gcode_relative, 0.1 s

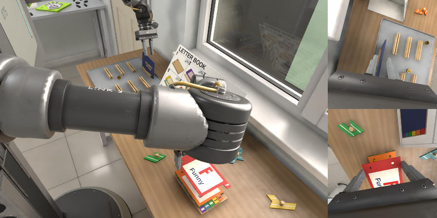R 513 -176 95, 0 0 -100, 99 17 0, 101. L 570 515 133, -2 -45 -89, -98 -17 10, 26. Base. Camera 271 -577 730, 25 70 -67, 94 -33 0

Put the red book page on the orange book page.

T1 G91 G1 X-0.7 Y0.0 Z-10.0 A0.0 B0.0 C0.0 S91.3
T2 G91 G1 X-0.7 Y-0.8 Z-5.4
